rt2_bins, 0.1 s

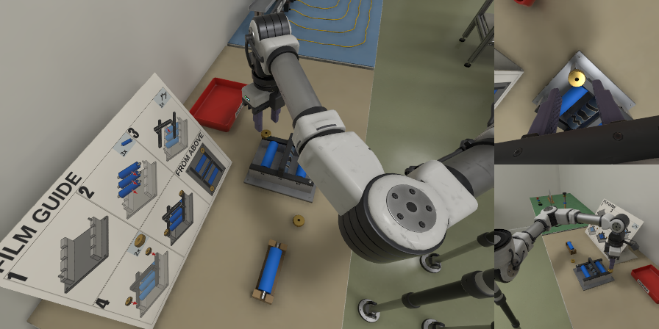R 709 -5 112, 0 0 -100, -57 -82 0, 42. Base. Camera 590 429 576, 22 -52 -82, -94 -33 -4

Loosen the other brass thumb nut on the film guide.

0 128 128 125 128 128 127 157 128 128 128
